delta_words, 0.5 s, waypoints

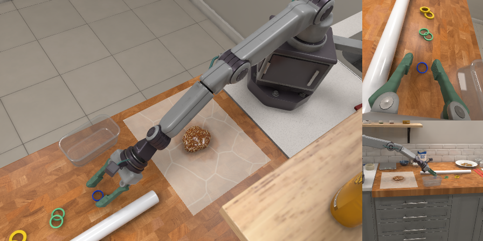R -120 788 310, -65 64 -41, -53 1 85, 44. Camera 823, 10 82 57, 99 -12 0

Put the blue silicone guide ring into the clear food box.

R left 1 down 12 away 5 tipaway 0
